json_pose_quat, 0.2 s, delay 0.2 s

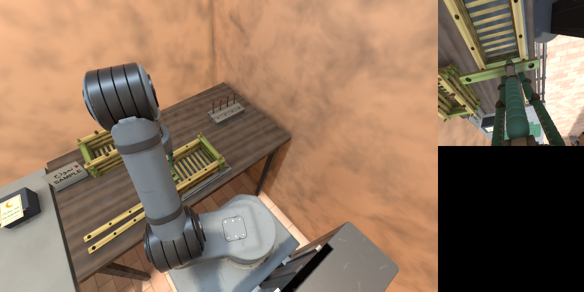R 440 54 186, 2 -1 -100, -87 -50 -1, 35. Base. Camera -2 126 860, 48 -35 -80, -59 -80 0
{"arm": {"position": [0.440, 0.054, 0.186], "rotation": [0.001, -0.866, 0.500, -0.009], "gripper": 0.035}, "base": [0.000, 0.000, 0.000]}

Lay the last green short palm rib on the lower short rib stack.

{"arm": {"position": [0.441, 0.069, 0.157], "rotation": [0.005, -0.866, 0.499, -0.009], "gripper": 0.000}}
